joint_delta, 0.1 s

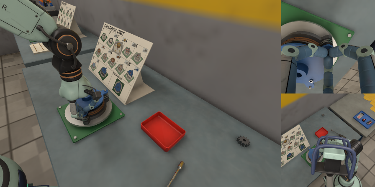R joints -22 -4 130 -6 45 -165, 284 120 88, -1 0 -100, -98 -19 1, 4, tips 0 -10 132, 9 5 133, -9 5 133. Torso joints 198. Base. Camera 350 -281 465, 28 73 -62, 94 -33 3

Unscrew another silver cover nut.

R499500500499500480496t500504497i492497495m507496494
